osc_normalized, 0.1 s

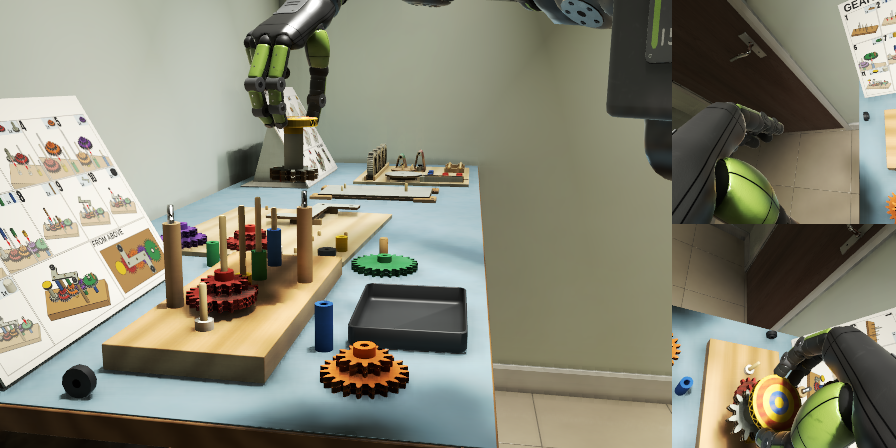R 424 -267 1070, 1 0 -100, 86 52 1, 47, tips 15 15 124, 24 77 125, 6 78 125, -10 43 56, -22 41 51. L 424 -45 1273, 0 0 -100, -100 0 0, 96, tips 15 12 123, 21 -106 124, 4 -106 125, -13 -107 122, -28 -104 102. Base. Camera 665 493 1108, -35 -91 -20, -93 36 0

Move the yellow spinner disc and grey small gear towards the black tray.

[-0.120, -0.060, -0.043, -0.001, 0.000, 0.036, 0.32, 0.000, 0.000, 0.000, 0.000, 0.000, 0.000, 0.000, 0.000, 0.000, 0.000, 0.000, 0.000, 0.000, 0.000, 0.000, 0.000, 0.000, 0.000, 0.000, 0.000, 0.000, -1.00, 0.000, 0.000, 0.000, 0.000, 0.000, 0.000, 0.000, 0.000, 0.000, 0.000, 0.000, 0.000, 0.000, 0.000, 0.000, 0.000, 0.000, 0.000]
